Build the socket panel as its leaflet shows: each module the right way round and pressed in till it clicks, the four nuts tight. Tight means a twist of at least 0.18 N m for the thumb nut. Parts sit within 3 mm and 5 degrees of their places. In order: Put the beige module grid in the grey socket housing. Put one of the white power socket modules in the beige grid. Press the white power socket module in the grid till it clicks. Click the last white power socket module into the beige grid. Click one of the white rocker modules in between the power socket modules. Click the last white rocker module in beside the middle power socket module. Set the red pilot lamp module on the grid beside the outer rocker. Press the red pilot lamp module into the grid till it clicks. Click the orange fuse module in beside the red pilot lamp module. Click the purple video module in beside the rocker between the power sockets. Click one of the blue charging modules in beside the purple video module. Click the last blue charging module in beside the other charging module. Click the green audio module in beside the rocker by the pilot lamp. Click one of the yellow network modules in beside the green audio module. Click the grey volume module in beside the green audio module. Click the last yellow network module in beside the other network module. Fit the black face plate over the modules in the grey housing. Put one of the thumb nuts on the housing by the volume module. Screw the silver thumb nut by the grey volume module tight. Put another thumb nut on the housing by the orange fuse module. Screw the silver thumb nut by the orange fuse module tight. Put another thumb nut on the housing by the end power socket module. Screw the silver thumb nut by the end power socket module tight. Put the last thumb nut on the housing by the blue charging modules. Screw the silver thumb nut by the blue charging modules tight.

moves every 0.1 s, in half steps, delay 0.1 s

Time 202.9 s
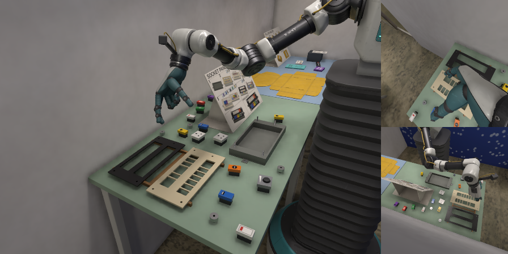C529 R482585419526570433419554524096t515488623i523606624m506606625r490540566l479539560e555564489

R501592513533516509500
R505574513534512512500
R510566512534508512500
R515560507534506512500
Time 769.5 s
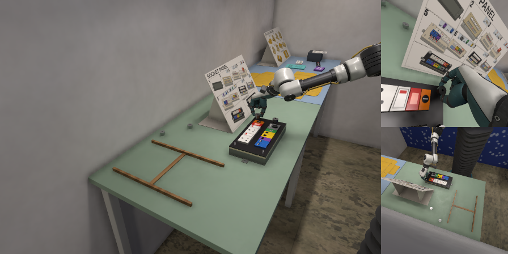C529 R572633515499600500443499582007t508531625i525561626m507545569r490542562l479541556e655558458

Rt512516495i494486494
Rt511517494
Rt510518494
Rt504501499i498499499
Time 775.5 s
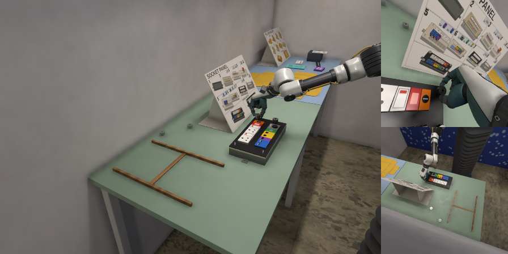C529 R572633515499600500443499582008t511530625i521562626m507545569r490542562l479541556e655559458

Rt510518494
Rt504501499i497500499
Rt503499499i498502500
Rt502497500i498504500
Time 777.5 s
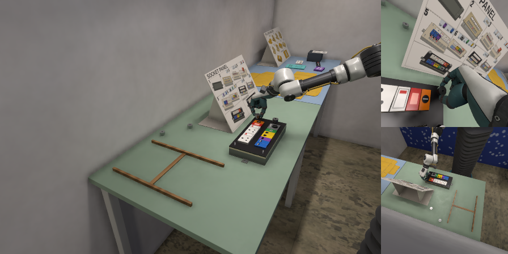C529 R572633515499600500443499582009t511529625i520562625m507545569r490542562l479541556e655559458

hold
Rt504500499i497501500
Rt503497500i498504500
Ri499504500
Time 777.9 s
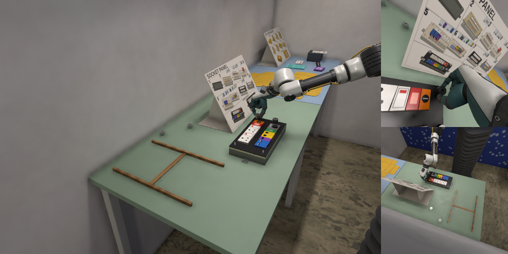C529 R573633515500600500443500582012t516528625i516564625m507545569r490542562l479541556e655559458

Rt497499500i504502500
Rt490501500i510499500
Rt485504500i513496500
Rt487506499i511495499
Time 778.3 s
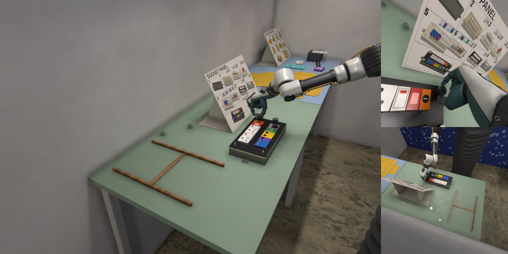C529 R572633515500600500443500582014t511526625i522566626m507545569r490542562l479541556e655559458

Rt496508499i504492499
Rt505512498i497488497
Rt510515498i493485496
Rt513512498
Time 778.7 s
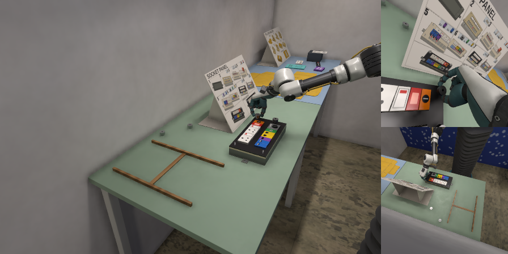C529 R572633515500600500443500582003t504533624i529559625m507545569r490542562l479541556e655559458

Ri494488496
Rt512512497i494488495
Rt513512497
Rt513513496i494487494
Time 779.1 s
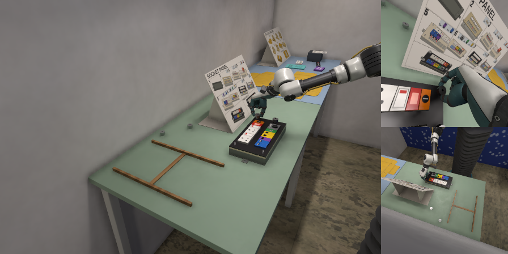C529 R572633515499600500443499582005t506532625i526560626m507545569r490542562l479541556e655559458

Rt513515495i494486494
hold
Rt511517494i496485494
Rt510518494
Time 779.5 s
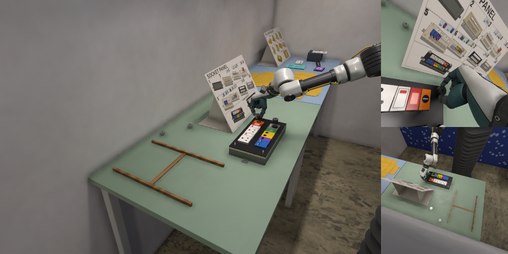C529 R572633515500600500443500582010t512529625i519563625m507545569r490542562l479541556e655559458

Rt505501499i497500500
Rt503499499i499502500
Rt501497500i499504500
Rt498498500i502503500
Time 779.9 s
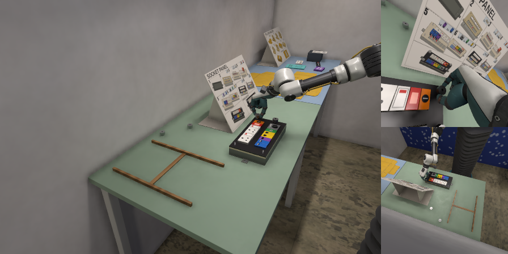C529 R573633515500600500443500582013t517527624i515565625m507545569r490542562l479541556e655559458

Rt493500500i508501500
Rt488503500i513497500
Rt487506500i513494500
Rt492507499i507493499
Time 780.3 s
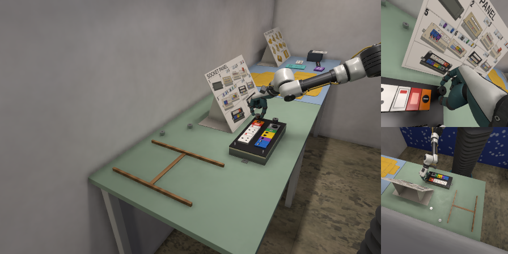C529 R572633515500600500443500582013t508527625i525566626m507545569r490542562l479541556e655559458

Rt501511499i499490498
Rt509514498i494486496
Rt511516497i493485495
Rt513511498i494488496
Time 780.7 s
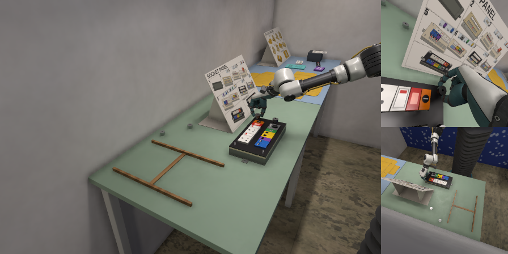C529 R572633515500600500443500582003t504533624i529559625m507545569r490542562l479541556e655559458

Ri494488495
Rt513512497i493487495
Rt513513496
Rt512515495i493486494
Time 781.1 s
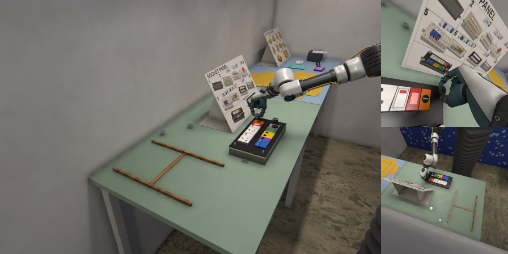C529 R572633515499600500443500582007t508531625i525561626m507545569r490542562l479541556e655559458

Rt511516494
Rt510517494i496485494
Ri498484494
Rt506518494
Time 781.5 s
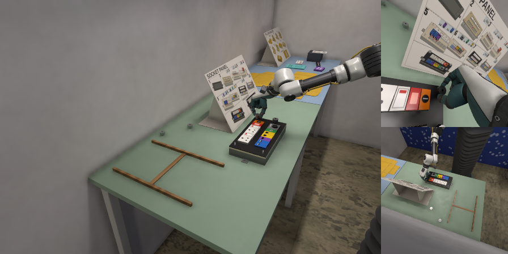C529 R573633515500600500443500582009t516529625i518563625m507545569r490542562l479541556e655559458

Rt501499500i498501500
Rt500496500i500504500
Rt498496500
Rt494498500i506502500
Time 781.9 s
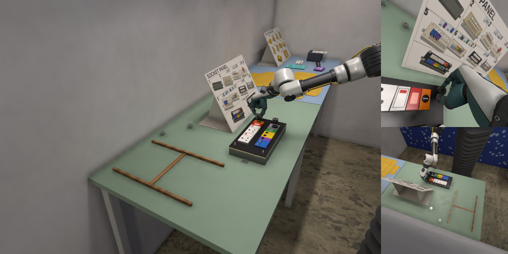C529 R572633515499600500443500582013t518527625i515566625m507545569r490542562l479541556e655559458

Rt488501500i511499500
Rt486505500i514496500
Rt490507499i510494499
Rt498509499i502492499
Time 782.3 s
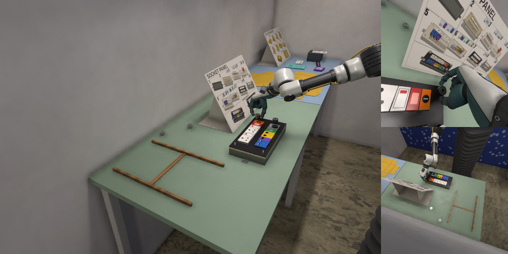C529 R572633515500600500443500582011t505528625i528564625m507545569r490542562l479541556e655559458

Rt506513498i495487497
Rt510515497i492485495
Rt512511498i494488496
Rt512511498
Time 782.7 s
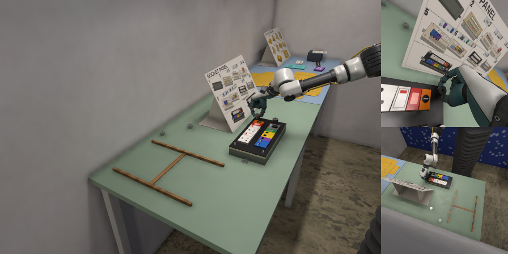C529 R572633515499600500443500582003t504534624i527559625m507545569r490542562l479541556e655559458

Rt513511497i495488495
Rt512512496i494488495
Rt512513496i493487495
Rt512515495
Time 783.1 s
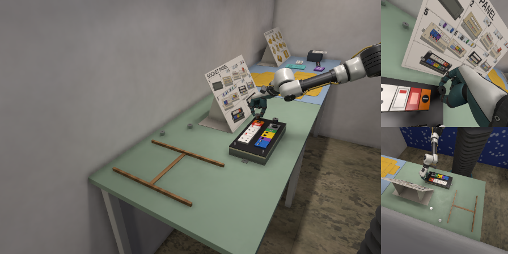C529 R572633515500600500443500582006t509531624i525561625m507545569r490542562l479541556e655559458

Ri495486495
Rt510517494
hold
Rt503501499i497501499
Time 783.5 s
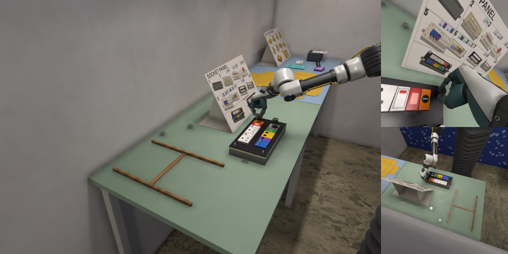C529 R572633515499600500443499582009t516529625i517562626m507545569r490542562l479541556e655559458

Rt502498499i498504499
Rt501497499i498504499
Rt498498500i503503500
Rt491500500i509500500
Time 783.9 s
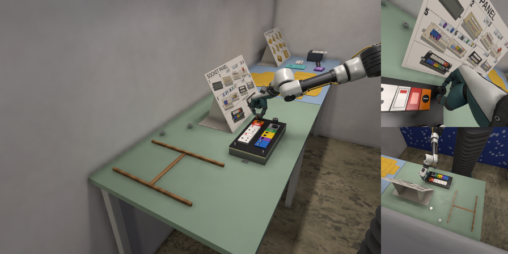C529 R572633515499600500443500582014t518527624i515566625m507545569r490542562l479541556e655559458

Rt486503500i513497500
Rt487506500i512494500
Rt494508500i505493500
Rt503511499i498489498
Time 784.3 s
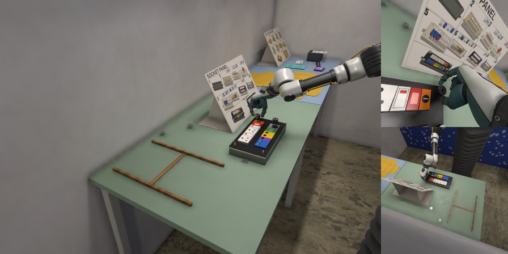C529 R572633515500600500443500582009t503530624i530563625m507545569r490542562l479541556e655559458

Rt509515498i493485496
Rt513511498
hold
Rt512511497i494488495
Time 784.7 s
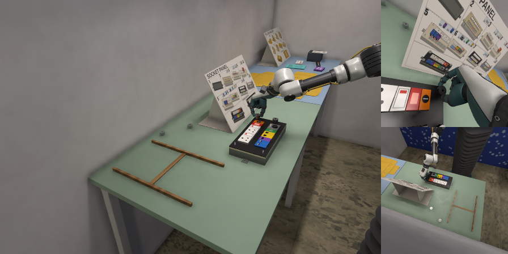C529 R572633515500600500443500582003t505534624i528559625m507545569r490542562l479541556e655559458

Rt512512497
Rt512513496i493487494
Rt512514495i494487494
Rt513515495i495486494
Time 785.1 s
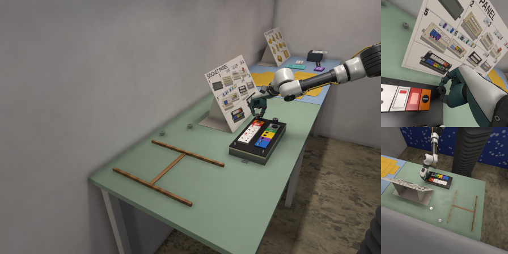C529 R572633515499600500443499582007t509531625i523561625m507545569r490542562l479541556e655559458

Rt511517494i496485494
hold
Rt504501500i497500500
Rt502499499i499502500
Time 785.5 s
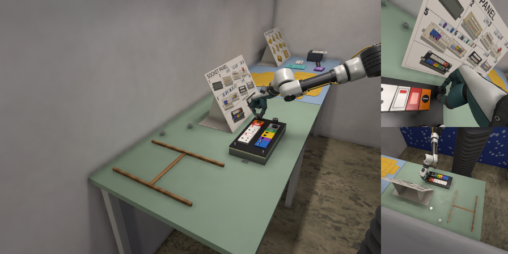C529 R572633515500600500443500582010t517529625i515563625m507545569r490542562l479541556e655559458

Rt502497499i500504500
Rt499498499i501503499
Rt494499500i507502500
Rt488502500i512498500
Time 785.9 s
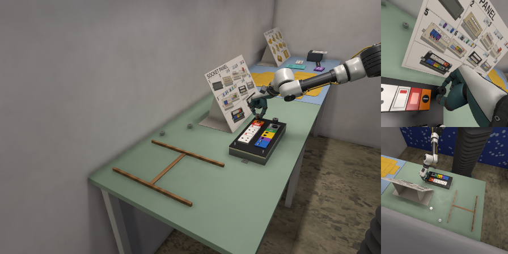C529 R572633515500600500443500582015t517526624i516567625m507545569r490542562l479541556e655559458

Rt486505500i513495500
Rt490507500i508493500
Rt499510500i501491499
Rt508514499i495487497
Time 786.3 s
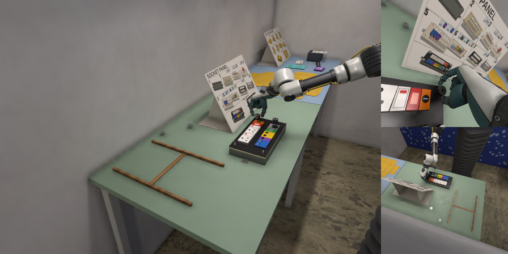C529 R572633515500600500443500582007t503531624i530562625m507545569r490542562l479541556e655559458

Rt511515497i493485495
Rt513511498i494488496
hold
Rt513511497i494488495
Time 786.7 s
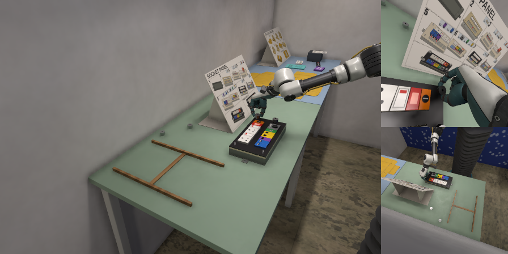C529 R572633515500600500443500582003t505533625i528559625m507545569r490542562l479541556e655559458

Rt512512496i493487494
Rt513513495i493487494
Rt512515495i494486494
Rt512517495
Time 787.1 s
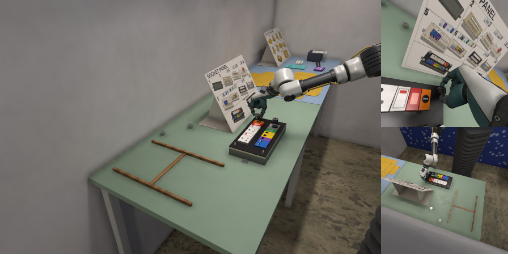C529 R572633515500600500443500582008t510530625i522562625m507545569r490542562l479541556e655559458

Ri497485495
Rt509518494
Rt504500499i498501500
Rt502497499i499503500
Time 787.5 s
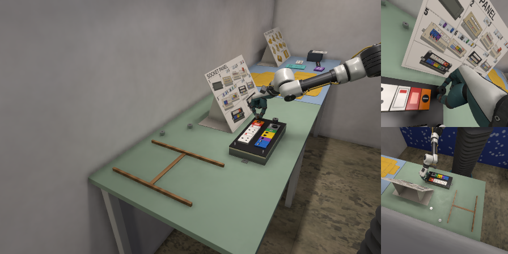C529 R573633515500600500443500582010t517529625i515564625m507545569r490542562l479541556e655559458

Ri500504499
Rt496499500i504502500
Rt490501500i510500500
Rt486504500i514496500
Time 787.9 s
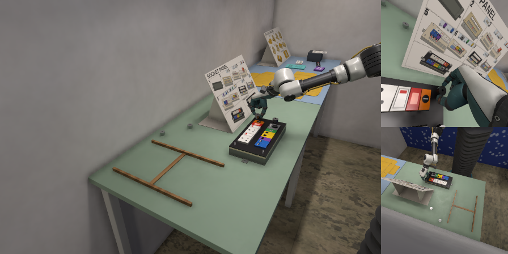C529 R572633515499600500443500582015t515526624i517567625m507545569r490542562l479541556e655559458

Rt488506500i512494500
Rt496509500i504492499
Rt505513498i496488497
Rt510516497i492485495
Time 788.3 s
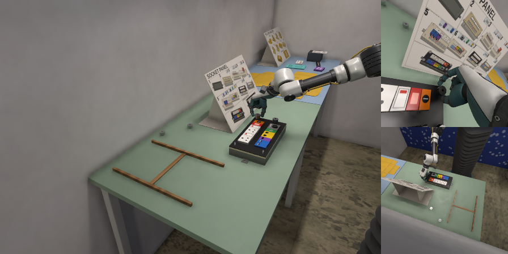C529 R572633515500600500443500582005t503532624i530560625m507545569r490542562l479541556e655559458

Rt513512498i493487496
hold
Rt513512497i495487495
Rt513513496i495487494
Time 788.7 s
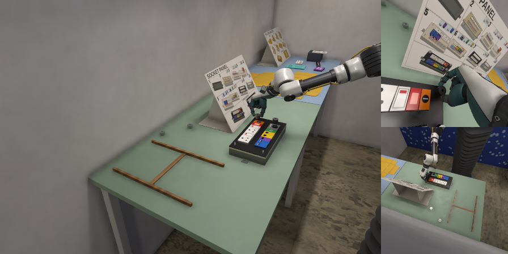C529 R572633515500600500443499582005t506532625i527560626m507545569r490542562l479541556e655559458

Ri494487494
Rt513514495i493486494
Rt513516495
Ri496484495
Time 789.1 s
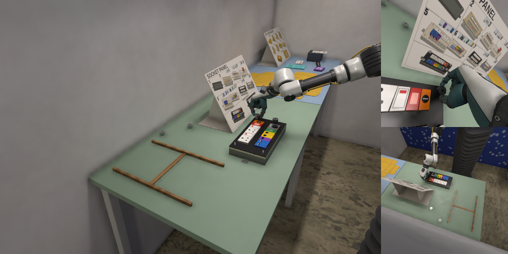C529 R572633515500600500443500582009t510530625i520563625m507545569r490542562l479541556e655559458

Rt510518494
Rt503501499i498500500
Rt501498499i499502499
Rt500496499i499504499
